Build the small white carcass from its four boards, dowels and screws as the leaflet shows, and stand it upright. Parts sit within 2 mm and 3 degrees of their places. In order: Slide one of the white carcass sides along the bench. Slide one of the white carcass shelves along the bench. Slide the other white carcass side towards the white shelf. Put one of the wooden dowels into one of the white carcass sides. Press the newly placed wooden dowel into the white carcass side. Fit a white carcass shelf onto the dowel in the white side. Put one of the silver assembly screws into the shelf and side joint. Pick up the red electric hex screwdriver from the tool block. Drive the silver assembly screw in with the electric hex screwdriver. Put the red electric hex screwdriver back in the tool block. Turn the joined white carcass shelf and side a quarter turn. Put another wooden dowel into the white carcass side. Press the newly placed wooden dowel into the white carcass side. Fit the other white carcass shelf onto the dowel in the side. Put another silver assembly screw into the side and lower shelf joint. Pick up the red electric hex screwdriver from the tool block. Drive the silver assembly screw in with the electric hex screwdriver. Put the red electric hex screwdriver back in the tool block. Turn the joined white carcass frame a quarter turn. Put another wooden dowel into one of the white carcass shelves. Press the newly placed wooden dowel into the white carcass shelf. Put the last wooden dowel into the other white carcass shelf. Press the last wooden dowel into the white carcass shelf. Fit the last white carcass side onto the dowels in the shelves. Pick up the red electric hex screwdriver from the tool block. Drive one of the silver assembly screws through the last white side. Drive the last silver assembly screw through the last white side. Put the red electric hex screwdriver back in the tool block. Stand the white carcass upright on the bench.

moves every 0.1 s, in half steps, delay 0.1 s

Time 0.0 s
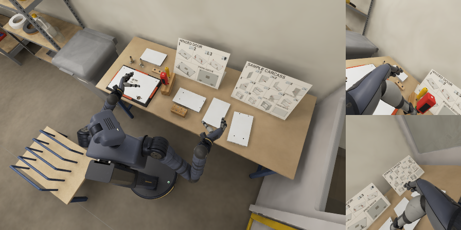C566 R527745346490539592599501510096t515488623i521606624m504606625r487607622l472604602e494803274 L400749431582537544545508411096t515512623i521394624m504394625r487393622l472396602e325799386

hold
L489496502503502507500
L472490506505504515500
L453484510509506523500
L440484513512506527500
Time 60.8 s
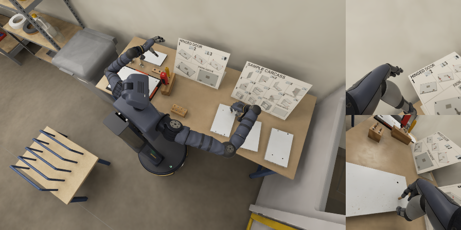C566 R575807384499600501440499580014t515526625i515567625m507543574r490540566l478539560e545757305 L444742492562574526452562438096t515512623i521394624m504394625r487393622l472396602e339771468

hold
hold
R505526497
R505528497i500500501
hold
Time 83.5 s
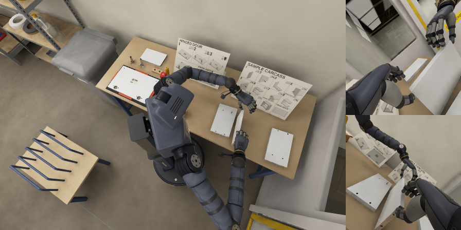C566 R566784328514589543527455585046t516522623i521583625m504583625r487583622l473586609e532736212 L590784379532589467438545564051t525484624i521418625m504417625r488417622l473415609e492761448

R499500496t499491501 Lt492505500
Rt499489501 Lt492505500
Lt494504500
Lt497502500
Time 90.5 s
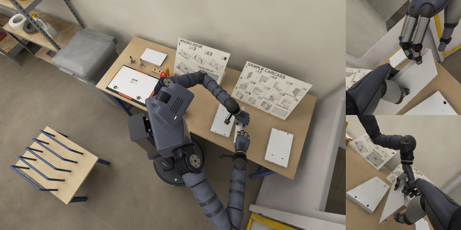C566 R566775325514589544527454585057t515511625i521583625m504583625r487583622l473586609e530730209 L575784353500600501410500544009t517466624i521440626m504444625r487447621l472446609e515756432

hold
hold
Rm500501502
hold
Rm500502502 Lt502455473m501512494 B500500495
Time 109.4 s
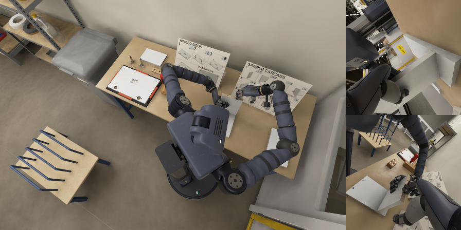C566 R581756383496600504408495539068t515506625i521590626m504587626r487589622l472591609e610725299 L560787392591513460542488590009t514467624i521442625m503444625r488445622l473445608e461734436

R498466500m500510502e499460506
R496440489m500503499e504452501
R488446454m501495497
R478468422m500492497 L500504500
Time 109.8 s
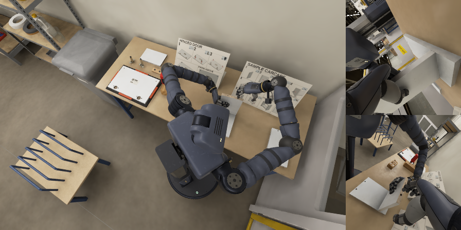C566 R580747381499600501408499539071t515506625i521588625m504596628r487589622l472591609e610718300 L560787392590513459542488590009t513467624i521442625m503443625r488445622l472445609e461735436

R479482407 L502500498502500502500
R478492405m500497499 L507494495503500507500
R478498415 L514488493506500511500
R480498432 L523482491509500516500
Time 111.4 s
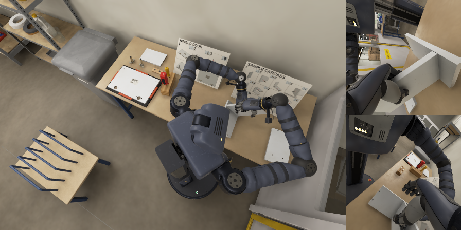C566 R573743354500600500408500539068t515506625i521588625m504588625r487589622l472591609e618719276 L588782380554580474549495587009t513467624i521442625m503443625r488445622l473445609e502723437

L545516481517500534500
L545520481515500534500
L543524481513500534500
L541526480515500534500
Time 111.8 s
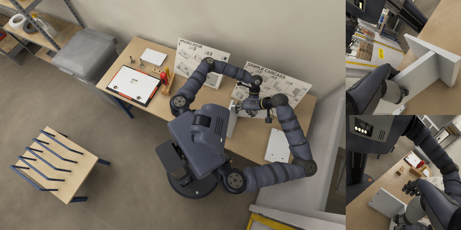C566 R573743354500600500408499539068t515506625i521588625m504588625r487589622l472591609e618719276 L598786376530594484550498586009t513467624i520442625m503443625r488445622l473445609e524719428

L539528482515500532500
L536528483512500529500
L532526485512500527500
L527526488513500523500
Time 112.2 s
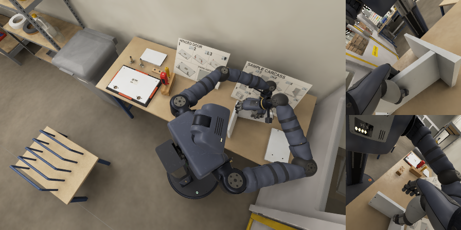C566 R573743354499600500408499539068t515506625i521588625m504588625r487589622l472591609e618719276 L605793373506600494550502586009t513467624i520442625m503443625r488445623l473445609e543722411

L525524489510500521500
L520520492508502518500
L514514493508502512500
L509508496505500507500
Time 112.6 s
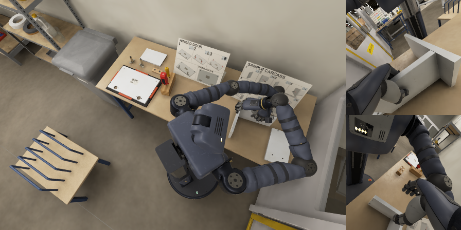C566 R573743354499600500408499539068t515506625i521588625m504588625r487589622l472591609e618719276 L609798371489599501551504586009t513467624i520442625m503443625r488445623l473445609e555729390

hold
L500500500
hold
hold
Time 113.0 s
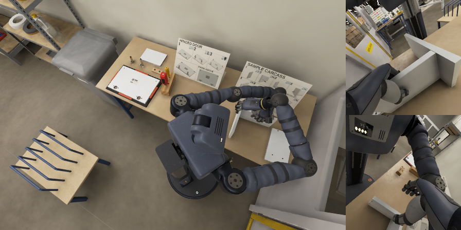C566 R573743354499600500408499539068t515506625i521588625m504588625r487589622l472591609e618719276 L610799371487599503550504586009t513467624i520442625m503443625r488445623l473445609e558732381

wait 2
Lt500474490i500515494m501506497r501504498l500501500
Lt499500500i500501500m500501500r500501500l499500500
Lt500501500i500499500m500499500r500499500l500498500
Lt500502500i500497500m500497500r500497500l500497500
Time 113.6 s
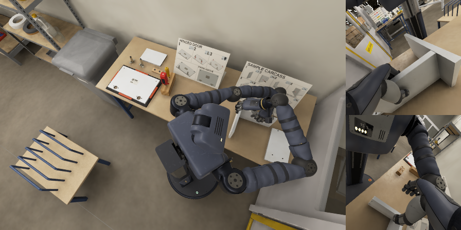C566 R573743354499600500408499539068t515506625i521588625m504588625r487589622l472591609e618719276 L610799371487599503550504586012t513469625i520441626m503442625r488444623l472445609e558732381

Lt500502499i500496499m500496499r500496500l500495500
Lt500506499i500493499m500492499r500491499l500491500
Lt501513500i500486500m500485500r500487499l500486501
Lt501515500i500484500m501483500r500484499l500482500
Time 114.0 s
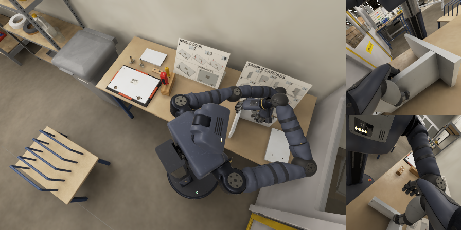C566 R573743354499600500408499539068t515506625i521588625m504588625r487589622l472591609e618719276 L610799371487599503550504586023t513474624i520435625m503436624r488437622l472437609e558732381

Lt501510500i501489500r500488500l500486500
Lt501504500m501495500r500491500l500490499
hold
Ll500498500
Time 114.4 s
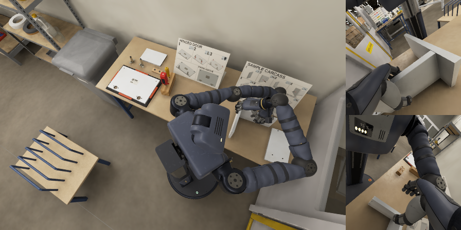C566 R573743354499600500408499539068t515506625i521588625m504588625r487589622l472591609e618719276 L610799371487599503550504586049t515486624i521421625m504421625r488422622l472420609e558732381

L500496500
L500488500
L502474498
L504464499
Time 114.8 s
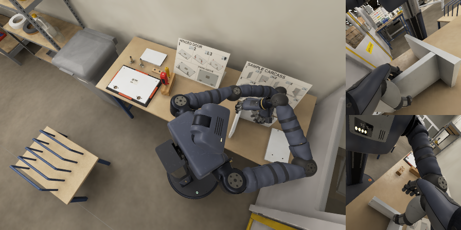C566 R573743354499600500408499539068t515506625i521588625m504588625r487589622l472591609e618719276 L610797371487599503550504586049t515486624i521421625m504421625r488420622l472418609e558731382

L506452499
L507440497
L507434497
L506438499
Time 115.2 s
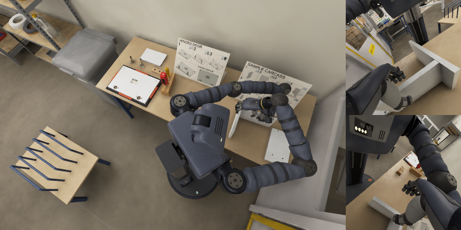C566 R573743354499600500408499539068t515506625i521588625m504588625r487589622l472591609e618719276 L612785371488599503550504586049t515486624i521421625m504421625r488420622l472418609e558725385

L504456499
L502480498
hold
hold
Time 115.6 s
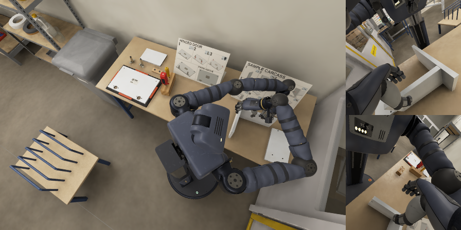C566 R573743354499600500408499539068t515506625i521588625m504588625r487589622l472591609e618719276 L612778370487599503550504586049t515486624i521421625m504421625r488420622l472418609e558720386

hold
Lt500501501i500498501
Lt500506501i499492501m500510497r500506498l500501500
Lt500515501i497483501m501528479r500523488l503517498
Lt500522499i495478498m502533460r502538465l506537483
Lt500520498i495483497m501520461r503531456l506539461
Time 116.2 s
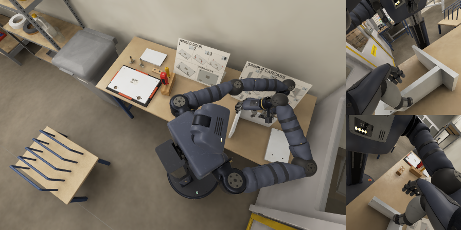C566 R573743354499600500408499539068t515506625i521588625m504588625r487589622l472591609e618719276 L612778370487599503550504586054t515492625i520412627m505435618r488430618l473424609e558720385

Lm501508476r502514461l503522456
Lm500501489
Lm500501494l500500491
Lr500499497l501500498
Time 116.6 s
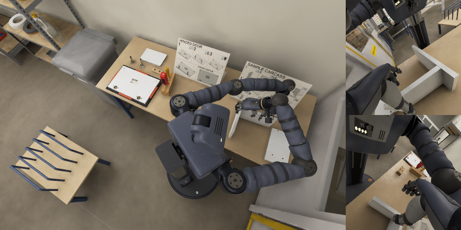C566 R573743354499600500408499539068t515506625i521588625m504588625r487589622l472591609e618719276 L612778370487599502550504586071t515512623i515395624m506457578r490460569l478462563e558720385

Ll501500498
hold
hold
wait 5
L481498522493498503500t500491502i500509502
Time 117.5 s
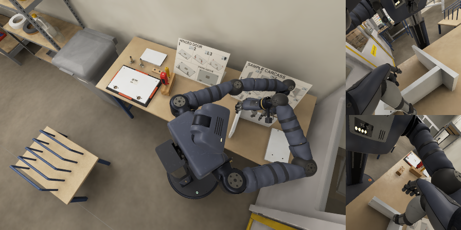C566 R573743354499600500408499539068t515506625i521588625m504588625r487589622l472591609e618719276 L612778370487599503550504586071t515512623i515395624m506457575r490460566l479461560e558720385

L457496546487494503500t500484501i500517499
L435498562483492502500t500485499i500515497
L421502562481490502500t500490495i500512490
L412508554479488502500t500491488i501512484
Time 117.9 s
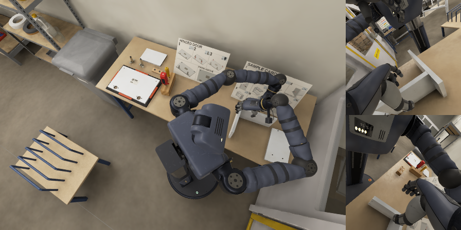C566 R573743355499600500408499539068t515506625i521588625m504588625r487589622l472591609e618719276 L602777380486599493547513588046t515496624i515412622m506457575r490460566l479461560e550719402

L407512543479486502500t501490484i501511487
L404514536481486502500t501490487i501509493
L401518531484488500500t501487493i501509498
L400520527484488500500t501489498i501505500
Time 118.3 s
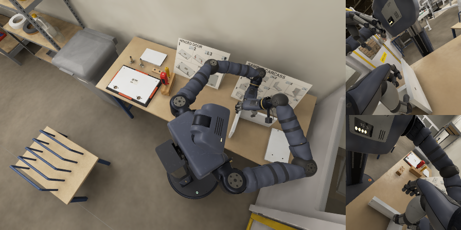C566 R573743354499600500408499539068t515506625i521588625m504588625r487589622l472591609e618719276 L581780388487597477537526589026t516483607i516427608m506457575r490460566l479461560e529720424

L398518525485486501500t501490500i501505500
L399516521488488499500t500496500i500501500
L400514517490488500500t499504499i500503499m500500499r500500499l500499498
L399512513491488502500t500503500i500503500r500501500l500500499
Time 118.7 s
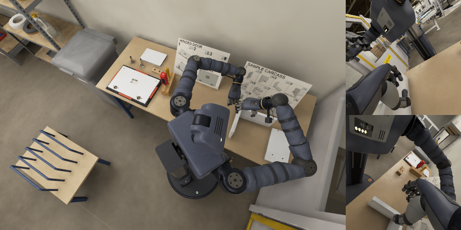C566 R573743355499600500408499539068t515506625i521588625m504588625r487589622l472591609e618719276 L559784393491594467529534589013t517473607i517432608m506457575r490460566l479461560e504723436

L399512513494488501500t500499500r500500501
L397510510498490502500t501497500r500500501
L398508508500490502500
L398506506502490502500t500498499i500503499r500500499
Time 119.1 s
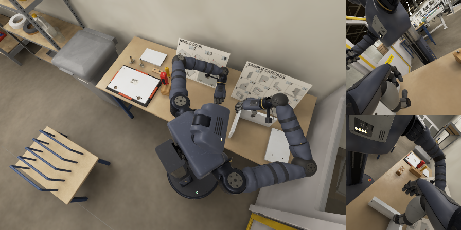C566 R573743355499600500408499539068t515506625i521588625m504588625r487589622l472591609e618719276 L537786395493593464521537590013t517473606i517434608m506457574r490460566l479461559e480723440

L396506506504490501500t500498500i500501500m500499501
L397506504508490502500t500499500i500502500m500499500
L399506502512490503500i500499500m500500501
L400508499516490501500
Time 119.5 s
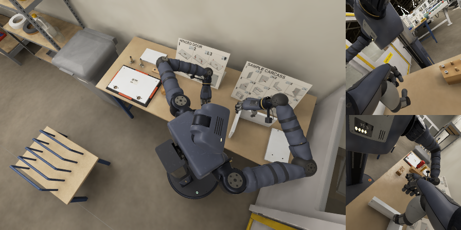C566 R573743355499600500408499539068t515506625i521588625m504588625r487589622l472591609e618719276 L514788396496594468513533594010t517472606i518436608m506456574r490460566l479461559e455720436

L398514496520490502500
L405524494524488501500
L414536489527486500500e411478438
L435544488523488497500t500499500e437482449
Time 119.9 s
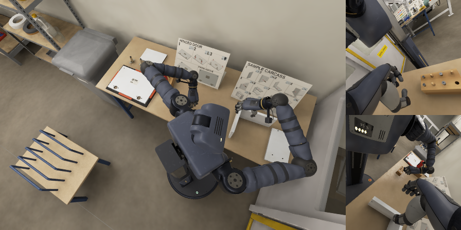C566 R573743354499600500408499539068t515506625i521588625m504588625r487589622l472591609e618719276 L493792396498599483504517598011t517472606i518435607m506457575r490460566l479461559e432714425

L457546489517490496500
L477542493511494498500
L493534496
L500518500
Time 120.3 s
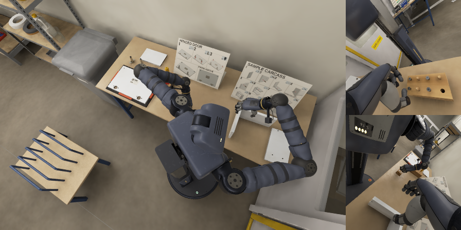C566 R573743354499600500408499539068t515506625i521588625m504588625r487589622l472591609e618719276 L484802394500600495498505600010t517471606i518435607m506457575r490460566l479461559e423711417

hold
L500500500
hold
hold
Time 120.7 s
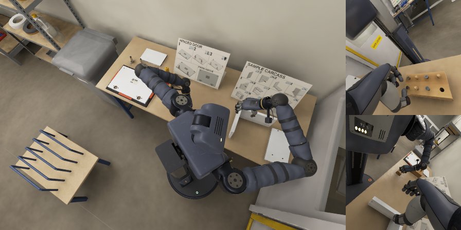C566 R573743354499600500408499539068t515506625i521588625m504588625r487589622l472591609e618719276 L484804394500600495498505600010t517471606i518435607m506457575r490460566l479461559e425711418

hold
L500512500502500500500
L500522498
L500520498502498500500
L502516500
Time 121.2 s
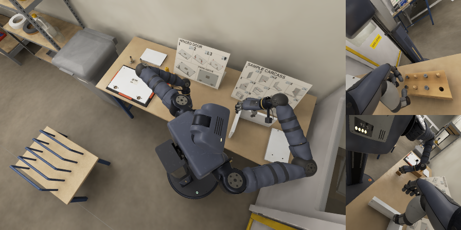C566 R573743354499600500408499539068t515506625i521588625m504588625r487589622l472591609e618719276 L484806394500600495498505600010t517471606i518435607m506457575r490460566l479461559e426712420

L500512500500500500500
L500510500
L500510500
L500510500
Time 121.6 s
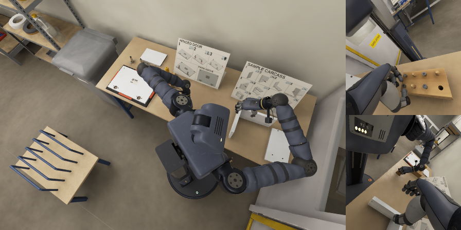C566 R573743354499600500408499539068t515506625i521588625m504588625r487589622l472591609e618719276 L485809394500600496498504600010t517471606i518435607m506457575r490460566l479461559e428712421

hold
Lt500501501
Lt500501502
hold
Lt500497502i500504501
Lt500496501
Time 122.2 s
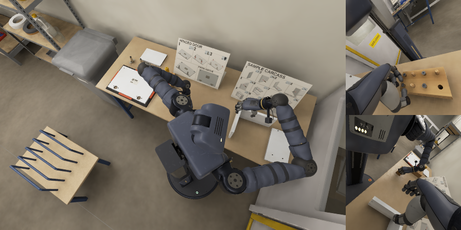C566 R573743354499600500408499539068t515506625i521588625m504588625r487589622l472591609e618719276 L485810394500600496498504600010t517471605i518435607m506457575r490460566l479461559e428712422

Li500505501
Li500505500
Lt500498500i500505500
Li500505500
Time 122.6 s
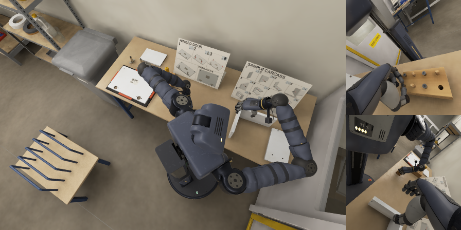C566 R573743354499600500408499539068t515506625i521588625m504588625r487589622l472591609e618719276 L485810394500600496498504600003t517467606i518441608m506457574r490460566l479461559e428712422

Lt500498501i500504501
Lt500497501i500504501
Lt501500500i500501500m500499500
Lt501498498i501502498m500499498r500500498l500499499
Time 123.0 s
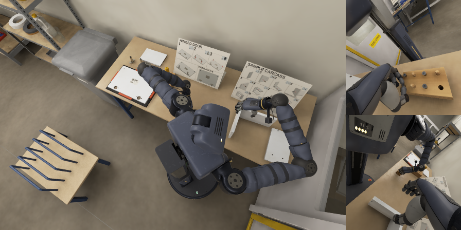C566 R573743354499600500408499539068t515506625i521588625m504588625r487589622l472591609e618719276 L485810394500600496498504600000t517465606i519444608m506457574r490460566l479461559e428712422

Lt501496497i501504497m500500497r500500497l501500497
Lt501496498m500500497r500500497l501500497
Lt500496499i500504499m500500497r500500497l501500497
Lm500500497r500500497l500500497
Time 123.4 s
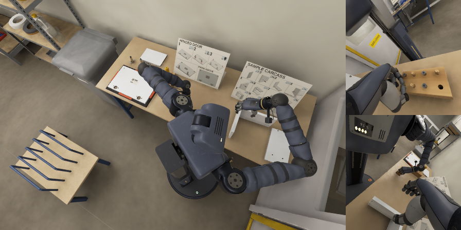C566 R573743354499600500408499539068t515506625i521588625m504588625r487589622l472591609e618719276 L485810394500600496498504600000t518464604i519446606m506456571r490460563l479461556e429713422

Lm500500497r500500497
Lm500500497r500500497l500500498
L500500500t501496499m500500497r500499497l500499498
L500498500i501503499m500500497
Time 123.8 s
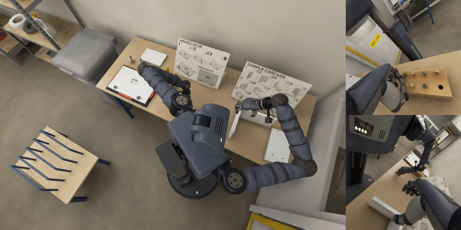C566 R573743354499600500408499539068t515506625i521588625m504588625r487589622l472591609e618719276 L485810394500600496498504600000t517463605i519446606m506456567r491460559l479461553e429713422

L500496500t500497500i500503500m500500497l500499499
L498494500t500499500i500501500m500499498r499498499l500499499
L498490500i500501500m500499500r499498500l500499500
L500486500m500500502r500499502l500500501
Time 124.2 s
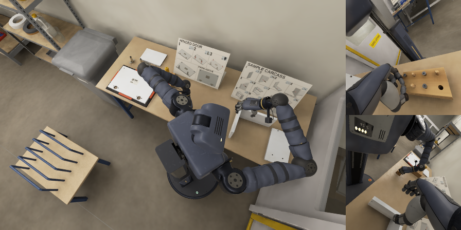C566 R573743355499600500408499539068t515506625i521588625m504588625r487589622l472591609e618719276 L485809394500600496498504600000t517464606i519445607m506456564r490458557l478459552e428712421

L500484500t501498499m500500503l500500502
L500482500i500502499
L500480498
L500480498r500501501l501500501
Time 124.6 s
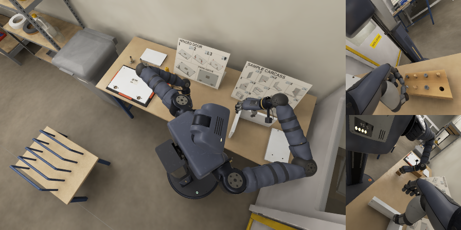C566 R573743355499600500408499539068t515506625i521588625m504588625r487589622l472591609e618719276 L484805394500600496498504600000t518463606i519446607m506456567r490458559l478459554e426711420

L500478500e487502487
L500478500i500502500
L500478500
L500480500m500500501
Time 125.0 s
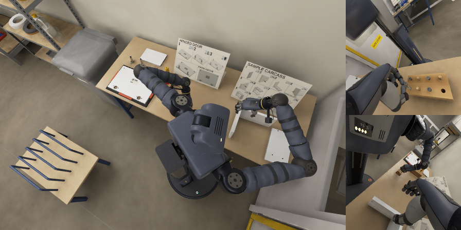C566 R573743354499600500408499539068t515506625i521588625m504588625r487589622l472591609e618719276 L485801394500600496498504600000t518462605i519447607m506456567r490459560l479459554e423711417

L500488500t500498500i501502499
Li501503499m500500499r499499499l500500499
Lt500497499i501503498m500500498r499499498
Lt500497499i500504499m500500497l500499498
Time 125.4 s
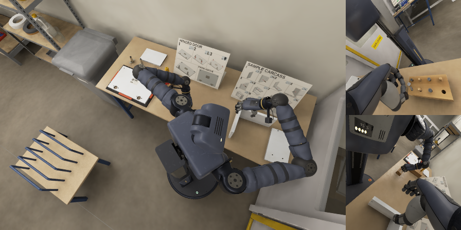C566 R573743354499600500408499539068t515506625i521588625m504588625r487589622l472591609e618719276 L484798394500600496498504600000t518461605i520449607m506456567r490458559l479459554e422710415

Lt500496498i500504498r500500498
L500514500t500498499i500501499m500500499r500500499l500500499
L500532498t500504502i499494500m500501505r500500502l501502503
L500528498t500509503i498488501m500501505r500501507l500501504
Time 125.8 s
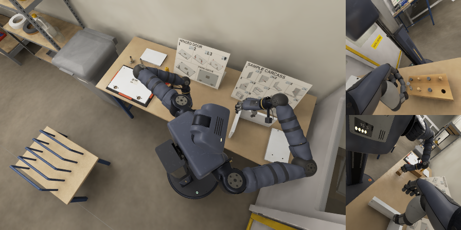C566 R573743354499600500408499539068t515506625i521588625m504588625r487589622l472591609e618719276 L485801394500600496498504600000t518461605i519449607m506456565r490458558l478459552e422710416

L500512500t500510501i498487501m500500508l500501504
Lt500507500r500500504l500500503
Lm500500503r500500502
Lm500500502l500500502
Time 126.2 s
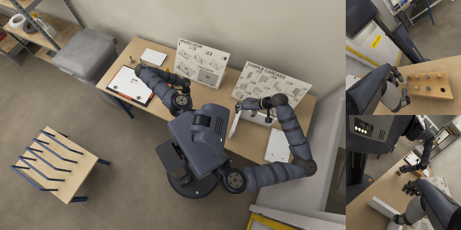C566 R573743354499600500408499539068t515506625i521588625m504588625r487589622l472591609e618719276 L485803394500600496498504600010t518471607i517435608m506456573r490459564l478460557e425711418

Lr500501501
hold
Ll501501501
hold
L498500500501500496500
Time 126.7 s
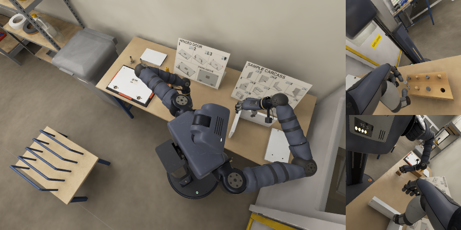C566 R573743355499600500408499539068t515506625i521588625m504588625r487589622l472591609e618719276 L485803394500600496498504600010t518471607i517435608m506457574r490460566l478461559e424711418

L496500501500500490500
L494500499501500486500
L494498499501500484500
L494498499501500484500
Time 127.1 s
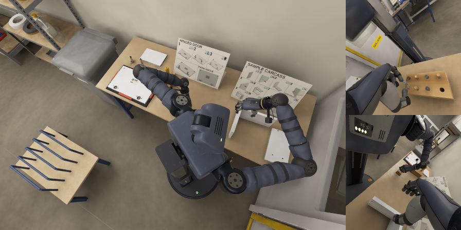C566 R573743355499600500408499539068t515506625i521588625m504588625r487589622l472591609e618719276 L484803394506600496498504600011t518471607i517435608m506457574r490460566l479461560e422710415

L496500501501498484500
L496502501501498484500
L494500501501500486500
L494500501501500486500
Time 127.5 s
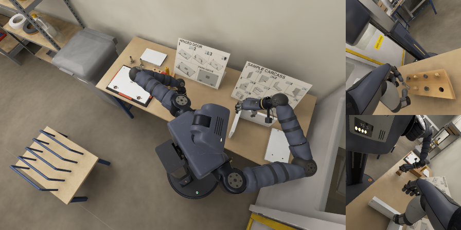C566 R573743354499600500408499539068t515506625i521588625m504588625r487589622l472591609e618719276 L483803394519598498498503600011t518471607i517435608m506457574r490460566l479461560e417708410

L494500499501498486500e478504471
L496500499502498490500
L498500500501500496500
hold
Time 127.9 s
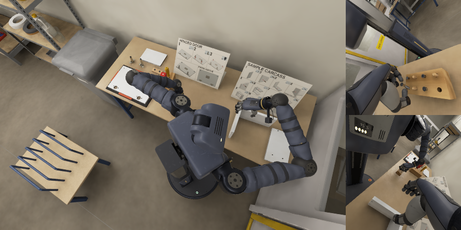C566 R573743354499600500408499539068t515506625i521588625m504588625r487589622l472591609e618719276 L483803394528596499497502600011t518471607i517435608m506457574r490460566l479461560e413708405

hold
Lt500495500i501505500
hold
Li501505500
